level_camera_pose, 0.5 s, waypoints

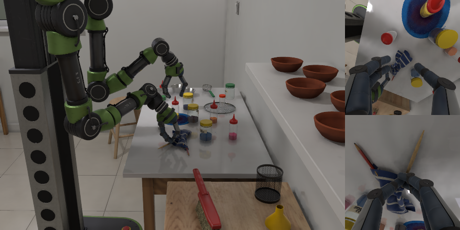R -13 696 1450, 15 99 5, -96 14 24, 0, tips 0 -4 145, 12 -1 146, -12 4 148. L 5 547 1634, 0 99 -14, 91 6 41, 50, tips 0 34 145, 12 -33 147, -12 -33 146. Base. Camera 728, 0 37 93, 100 1 0
R497674612515599505404514524000t500500500i500500500m500500500 L501637659500599486591506541050t500500500i500500500m500500500 B500500500

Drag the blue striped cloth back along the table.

R496674609514599505404513524000t500522487i500485491m500480489 L502638656500599486592505539050
